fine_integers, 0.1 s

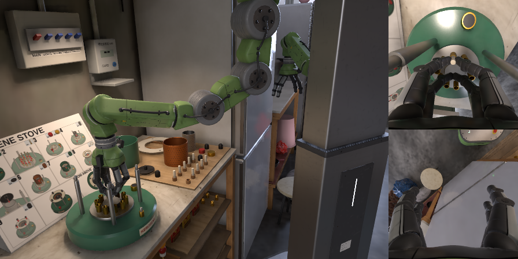R 465 -296 226, 0 0 -100, 0 100 0, 126, tips 18 -74 147, 18 74 147, -18 74 147, -18 -74 147. L 136 662 95, 1 0 -100, -63 -77 0, 3, tips 18 9 146, 18 -10 146, -18 -5 145, -18 5 145. Base. Camera -660 726 542, 87 -37 -33, -41 -91 -4
46511,-29613,22589,1,-31399,-5,12610,1842,-7384,14667,1842,7365,14673,-1842,7365,14673,-1842,-7365,14673,13611,66168,9456,-29552,10577,-107,284,1842,886,14607,1842,-997,14606,-1842,-483,14505,-1842,485,14505,0,0,0

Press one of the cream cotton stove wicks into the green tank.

46530,-29557,22603,1,-31394,22,12610,1842,-7381,14669,1842,7362,14675,-1842,7362,14675,-1842,-7362,14675,13588,66065,8573,-29603,10588,-41,0,1842,-1539,13229,1842,2492,12443,-1842,2536,12471,-1842,-2535,12471,3,19,1
